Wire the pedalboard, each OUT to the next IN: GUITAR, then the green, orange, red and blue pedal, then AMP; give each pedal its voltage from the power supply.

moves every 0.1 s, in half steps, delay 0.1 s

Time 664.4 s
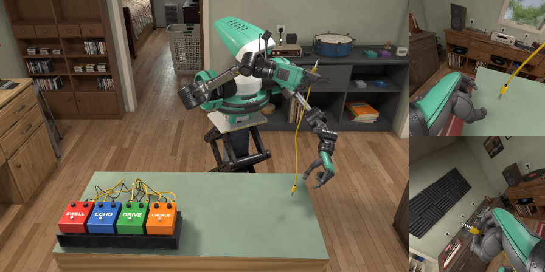C532 R590603507588526539540500408002t517534606i518558607m506545562r490543556l478542551e486642557 L605722515432567470460500592031t514485624i515421625m507457574r490460566l479461559e642715632

hold
hold
hold
hold
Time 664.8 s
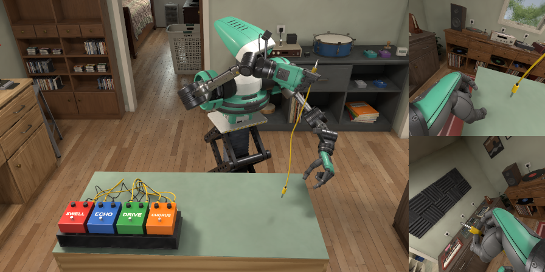C532 R590603507588526539540500408002t517534606i518558607m506545562r490543556l478542551e486642557 L605722515432567470460500592031t514485624i515421625m507457574r490460566l479461559e642715632

hold
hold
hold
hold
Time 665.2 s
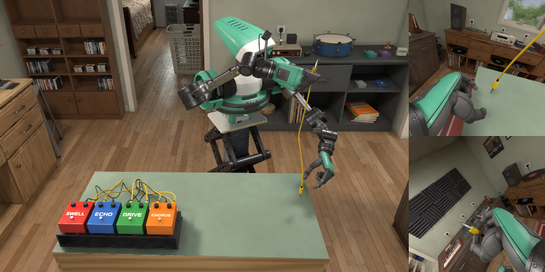C532 R590603507588526539540500408002t517534606i518558607m506545562r490543556l478542551e486642557 L605722515432567470460500592031t514485624i515421625m507457574r490460566l479461559e642715632

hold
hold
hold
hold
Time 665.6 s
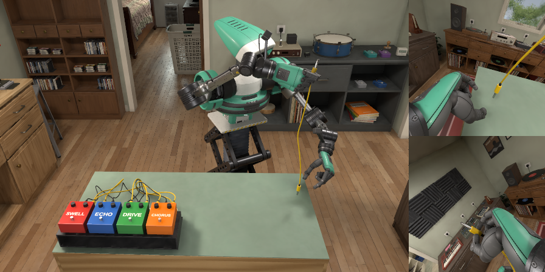C532 R590603507588526539540500408002t517534606i518558607m506545562r490543556l478542551e486642557 L605722515432567470460500592031t514485624i515421625m507457574r490460566l479461559e642715632

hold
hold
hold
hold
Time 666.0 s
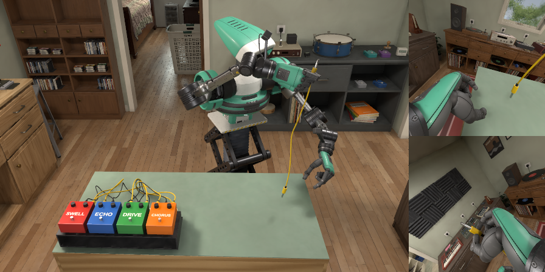C532 R590603507588526539540500408002t517534606i518558607m506545562r490543556l478542551e486642557 L605722515432567470460500592031t514485624i515421625m507457574r490460566l479461559e642715632

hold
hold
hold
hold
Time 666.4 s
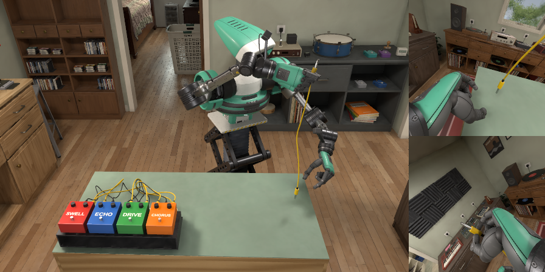C532 R590603507588526539540500408002t517534606i518558607m506545562r490543556l478542551e486642557 L605722515432567470460500592031t514485624i515421625m507457574r490460566l479461559e642715632

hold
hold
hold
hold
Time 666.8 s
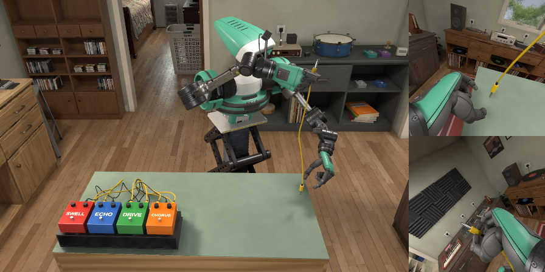C532 R590603507588526539540500408002t517534606i518558607m506545562r490543556l478542551e486642557 L605722515432567470460500592031t514485624i515421625m507457574r490460566l479461559e642715632

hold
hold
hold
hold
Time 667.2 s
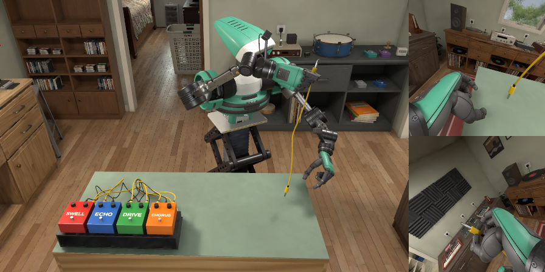C532 R590603507588526539540500408002t517534606i518558607m506545562r490543556l478542551e486642557 L605722515432567470460500592031t514485624i515421625m507457574r490460566l479461559e642715632

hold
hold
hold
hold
